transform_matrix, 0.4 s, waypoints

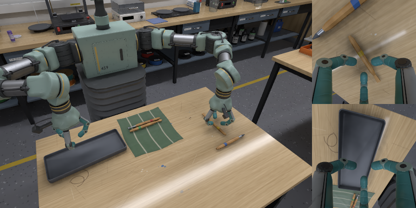R 430 -268 76, 0 0 -100, -97 26 0, 37, tips 0 -27 133, 23 13 133, -23 13 133. L 558 312 18, 0 0 -100, 0 -100 0, 38, tips 0 27 133, 23 -13 133, -23 -14 133. Base. Camera 1013 -231 628, -70 37 -61, 47 88 0
right matrix: -0.256 -0.967 -0.001 0.430 -0.967 0.256 0.005 -0.268 -0.004 0.002 -1.000 0.076; gripper: 0.037; thumb: 0.000 -0.027 0.133; index: 0.023 0.013 0.133; middle: -0.023 0.013 0.133
left matrix: 1.000 -0.001 0.005 0.558 -0.001 -1.000 0.003 0.312 0.005 -0.003 -1.000 0.018; gripper: 0.038; thumb: 0.000 0.027 0.133; index: 0.023 -0.013 0.133; middle: -0.023 -0.014 0.133
base: 0.000 0.000 0.000

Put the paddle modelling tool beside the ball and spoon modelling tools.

right matrix: -0.255 -0.967 -0.001 0.430 -0.967 0.255 0.004 -0.268 -0.004 0.002 -1.000 0.076
left matrix: 1.000 -0.001 0.005 0.558 -0.001 -1.000 0.003 0.312 0.005 -0.003 -1.000 0.000; middle: -0.023 -0.013 0.133
